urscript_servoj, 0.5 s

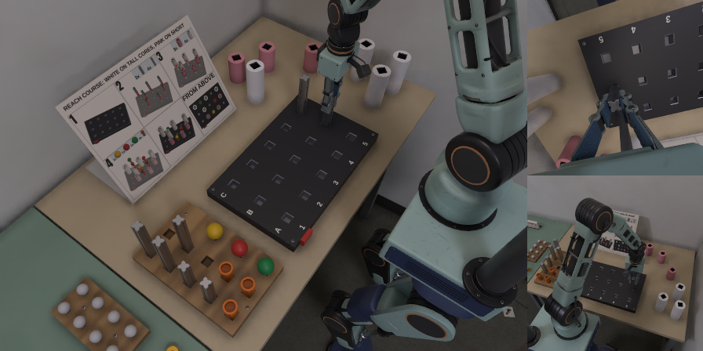R joints 20 29 -6 119 6 32 -30, 413 -177 114, 0 0 -100, -1 100 0, 19. Torso joints 400. Camera 84 574 929, 33 -46 -82, -80 -59 0
servoj([0.3520, 0.5132, -0.0978, 2.0685, 0.0996, 0.5615, -0.5290])
rq_move(220)
set_torso([0.400])

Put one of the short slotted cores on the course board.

servoj([0.3564, 0.5444, -0.0924, 2.0692, 0.1046, 0.5300, -0.5334])
rq_move(255)
